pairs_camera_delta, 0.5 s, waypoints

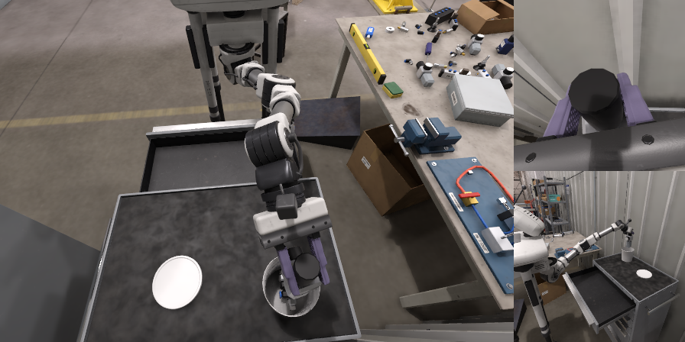R 81 173 375, 27 96 -4, -95 27 -15, 40. Camera 819, -2 -55 -83

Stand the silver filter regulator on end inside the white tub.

position x=+1 y=+28 z=+40 grip=-10
